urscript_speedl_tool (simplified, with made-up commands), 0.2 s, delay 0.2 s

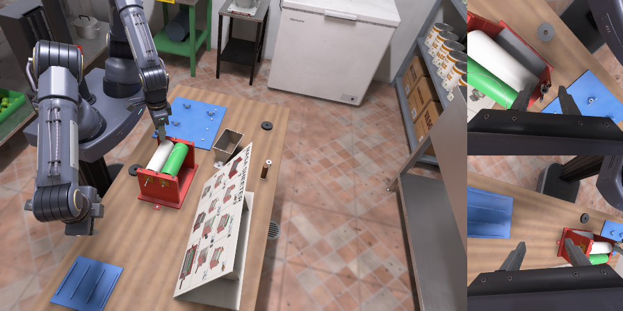R -306 728 427, -3 91 42, -7 -42 90, 72. L -202 773 808, 0 100 0, -41 0 91, 49. Base. Camera 933, 6 73 68, 100 -8 0

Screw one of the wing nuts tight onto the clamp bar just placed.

right: speedl(in_tool([0.000, 0.000, 0.000, 0.00, 0.00, 0.00]), a=5)
right: rq_move(87)
left: speedl(in_tool([0.001, -0.002, -0.001, -0.01, 0.01, -1.93]), a=5)
left: rq_move(142)
set_base([0.000, 0.000, 0.00])
